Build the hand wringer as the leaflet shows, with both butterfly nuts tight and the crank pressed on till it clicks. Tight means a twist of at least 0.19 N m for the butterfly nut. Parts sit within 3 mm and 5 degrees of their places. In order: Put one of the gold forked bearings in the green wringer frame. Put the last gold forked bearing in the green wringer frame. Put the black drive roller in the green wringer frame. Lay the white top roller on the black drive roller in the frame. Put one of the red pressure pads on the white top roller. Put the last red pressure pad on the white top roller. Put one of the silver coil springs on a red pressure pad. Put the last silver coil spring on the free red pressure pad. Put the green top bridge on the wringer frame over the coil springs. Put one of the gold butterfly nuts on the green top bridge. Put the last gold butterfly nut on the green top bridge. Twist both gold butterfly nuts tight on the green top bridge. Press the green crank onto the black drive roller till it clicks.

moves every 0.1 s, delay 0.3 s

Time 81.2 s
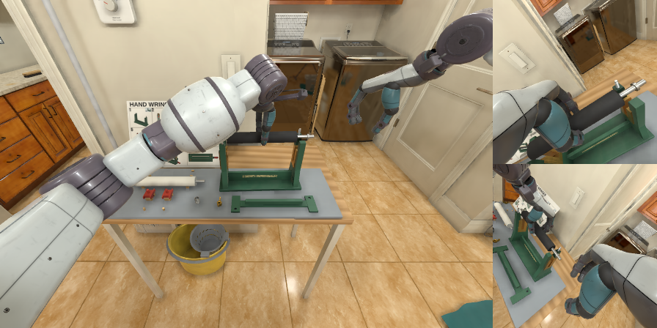C538 R590566383500600500455500589048t521524653i534593655m510592655e664521264 L518590404499600500502500400033t522469653i534416654m509416654e424572322 E496538

L500511500e497504498
L500511499e497504498
L500512499e498506497
L499515500e497509496
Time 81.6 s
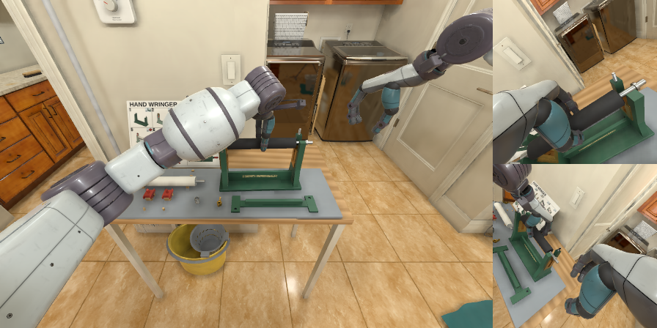C538 R590566383500600500455500589048t521524653i534593655m510592655e664521264 L518596403499600500502500400033t522469653i534416654m509416654e423576321 E496538

L499520501e497510496
L499526500e497513495
L499528500e497515494
L499523499t503466489m499517494e498512495
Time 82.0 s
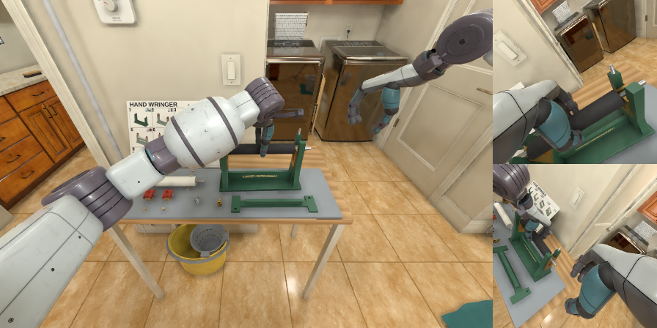C538 R590566383500600500455500589048t521524653i534593655m510592655e664521264 L517602404499600500502500400033t522469653i534416655m509416654e423579320 E496538

L500514499e499507496
L500505499e499503498
Le499501499
L500498499
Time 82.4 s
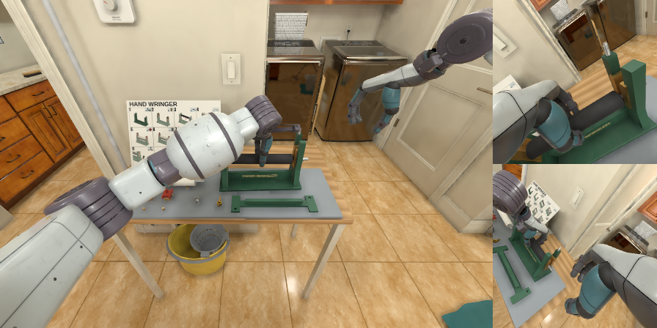C538 R590566383500600500455500589048t521524653i534593655m510592655e664522264 L517613403499600499502500400033t522469653i534416655m509416654e422584318 E496538

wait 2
L501497499
L502497499
Lt502467489i498517495
hold
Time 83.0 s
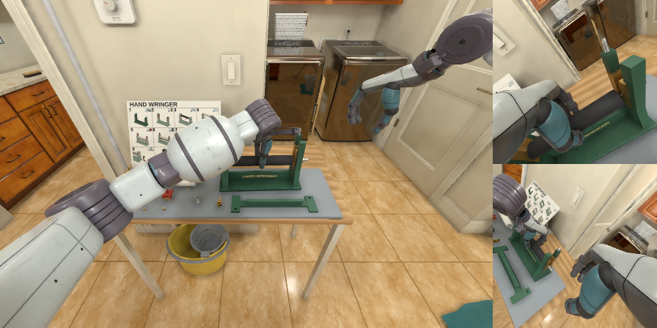C538 R590566383500600500455500589048t521524653i534593655m510592655e664521264 L517615404499600500502500400033t522469653i534416655m508416655e422585317 E496538

L501498499
hold
hold
hold
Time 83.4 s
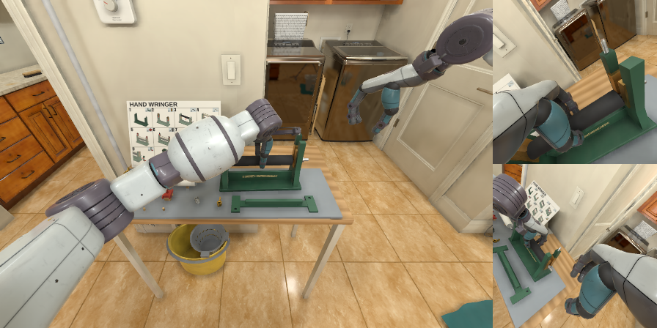C538 R590566383500600500455500589048t521524653i534593655m510592655e664521264 L518615404499600500502500400033t521469653i534416655m508416655e422585317 E496538

L500499499t501483496i499509498m500509497
L500498499t501500500i500501500m500501500
Lt500501500i500499500m500499500
L500496500
L500488500t500500499i500499500m500500499
L500478499m500499500
L498465499t500504500i500496500m500495500
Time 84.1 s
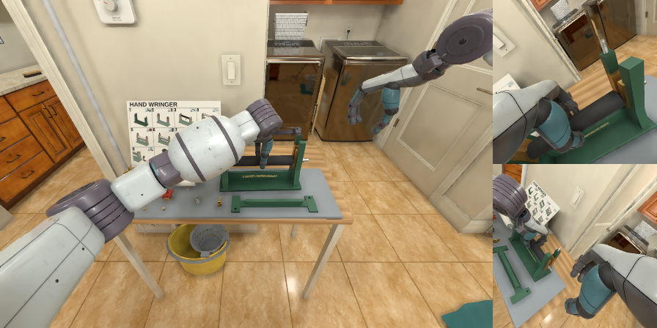C538 R590566383500600500455500589048t521524653i534593655m510592655e664521264 L518615404499600500502500400037t522471653i534414655m508414655e422585317 E496538

L495456499499500500500t500508501i500492500m500492500e498476508
L489449500498500500500t500510501i500490500m500490500e494471508
L480450500498500500500t500510500i500489500m500490500e489474505
L468457501498500500500t500510500i500489500m500489500e481479500
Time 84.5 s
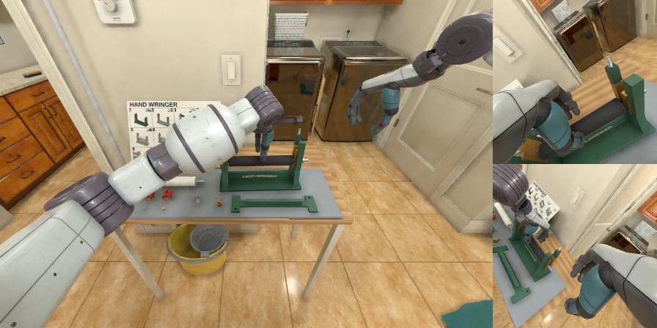C538 R590566383500600500455500589048t521524653i534593655m510592655e664521264 L517603404499600500502500400041t522473653i534411655m508411655e423582319 E496538

L458467502498500500500t500511500i500489500m500489500e473484496
L449479503497501500500t500510500i500490500m500490500e466490491
L445490502i500494500e463497487
L444499502498500500500e462501484
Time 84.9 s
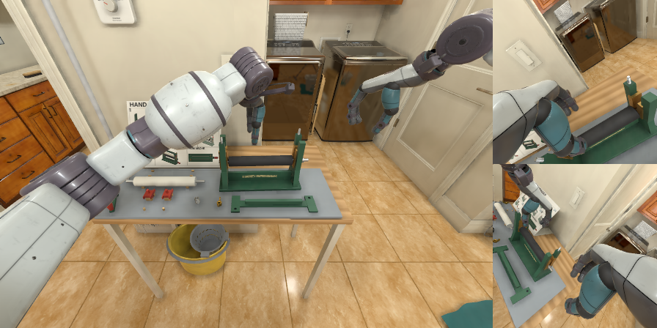C538 R590566383500600500455500589048t521524653i534593655m510592655e664522265 L507584404499600498502498400067t522485653i534398655m509398655e418571321 E496538

L444505502498500500500e463504482
L446509501497500500500e465505481
L447511501e467505480
L448516500498500500500e467507478
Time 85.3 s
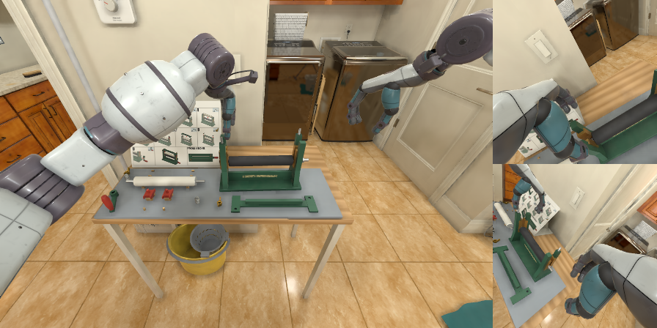C538 R590566383500600500455500589048t521524653i534593655m510592655e664521264 L484580404499600495501495400083t522493653i534390655m509390655e403569316 E496538

L447518499498500500500e468507477
L448520500498500499500e470508477
L448521501498500499500
L449524501498500500500
